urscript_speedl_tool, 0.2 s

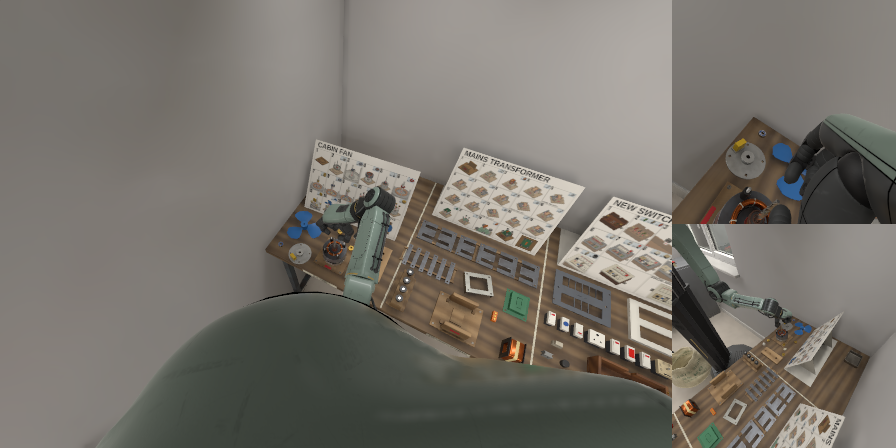R -6 845 491, -4 100 -8, -88 0 47, 15, tips 23 32 128, 23 80 130, 8 52 89, -13 48 80. Base. Head -17 57. Camera 1001, 0 84 54, 100 0 0

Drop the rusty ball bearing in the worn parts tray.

speedl(in_tool([0.001, 0.001, 0.002, -0.01, 0.00, -0.02]), a=5)
rq_move(223)
set_thumb([0.000, 0.000, 0.000])
set_index([0.000, 0.000, 0.000])
set_middle([0.000, 0.000, 0.000])
set_ring([0.000, 0.000, 0.000])
set_base([0.000, 0.000, 0.00])
set_head([0.00, 0.00])
